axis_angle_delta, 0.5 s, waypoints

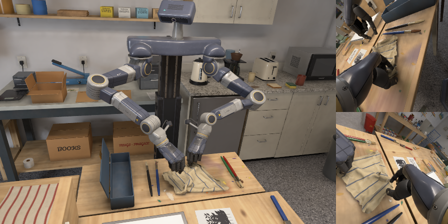R 536 -100 88, 0 9 -100, 71 70 7, 10, tips 15 29 124, 15 65 126, 6 43 74, -10 40 66, -21 39 60. L 405 20 18, 1 -1 -100, -72 69 -2, 13, tips 15 -27 124, 16 -67 125, 7 -43 75, -10 -40 66, -22 -39 60. Base. Camera 1336 -342 777, -87 21 -44, 21 98 5

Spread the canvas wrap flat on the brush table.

right position: 0.0 0.0 0.0; gripper: 1.0; thumb: 0.0 -0.1 0.0; index: 0.0 0.0 0.0; middle: 0.0 0.0 0.0; ring: 0.0 0.0 0.0; little: 0.0 0.0 0.0
left position: 0.0 0.0 -0.1; rotation: 0.29 -0.46 -0.84 0.1; gripper: 0.6; thumb: 0.1 -0.6 0.0; index: 0.0 0.6 0.0; middle: 0.0 0.0 0.0; ring: 0.0 -0.1 0.0; little: 0.0 0.0 -0.1
base: 0.0 0.0 0.0
